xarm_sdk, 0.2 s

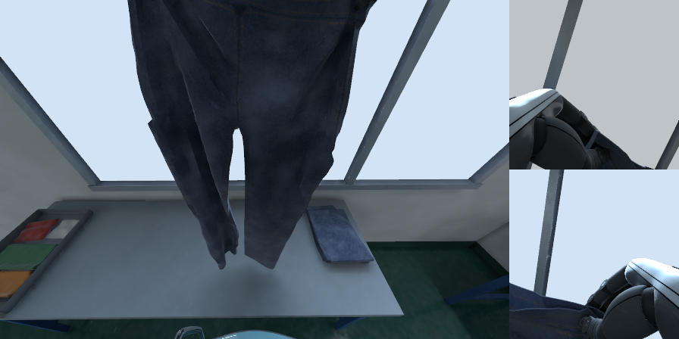R 467 -165 1047, 32 59 -74, 92 -2 39, 0, tips 15 43 122, 20 57 125, 4 56 124. L 470 159 1099, 20 -89 -41, -98 -14 -17, 0, tips 15 -42 122, 19 -56 125, 4 -56 124. Base. Head 0 40. Camera 96 0 1014, 77 0 -64, 0 -100 0
right.set_servo_cartesian([466.6, -164.9, 1047.5, 152.2, -33.4, 105.2])
right.set_gripper_position(0)
right.move_thumb(15.3, 42.6, 122.0)
right.move_index(20.5, 57.2, 125.1)
right.move_middle(4.2, 55.9, 124.2)
left.set_servo_cartesian([470.2, 159.2, 1099.3, -157.2, -63.4, -102.6])
left.set_gripper_position(0)
left.move_thumb(14.7, -42.1, 122.1)
left.move_index(19.0, -55.9, 124.6)
left.move_middle(3.7, -55.7, 124.3)
base.move(0.0, 0.0, 0.0)
head.move(0.0, 40.0)

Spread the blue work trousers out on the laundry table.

right.set_servo_cartesian([469.0, -165.6, 1078.9, 150.3, -27.3, 101.2])
right.move_thumb(18.1, 63.6, 112.0)
right.move_index(19.6, 39.9, 117.6)
right.move_middle(4.7, 49.1, 120.8)
left.set_servo_cartesian([470.2, 167.2, 1095.3, -157.2, -63.2, -102.6])
left.move_thumb(18.6, -63.2, 112.2)
left.move_index(19.6, -39.2, 117.5)
left.move_middle(4.5, -48.8, 120.6)
base.move(0.1, 0.0, 0.0)
